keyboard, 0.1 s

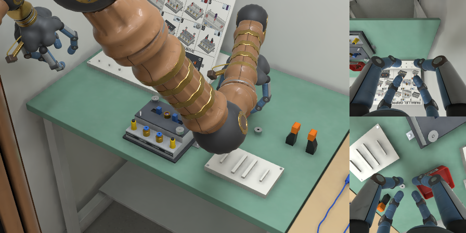R 198 992 1182, 0 100 -1, 33 1 94, 38, tips 0 -29 179, 29 0 179, 0 29 179, -29 0 179. L -333 881 1279, 26 88 39, -94 33 -12, 50, tips 0 35 179, 35 0 179, 0 -35 179, -34 0 179. Base. Camera 1102, 0 66 75, 100 0 0

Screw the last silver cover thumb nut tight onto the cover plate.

R> d10 f1 w1 q4 L> x1
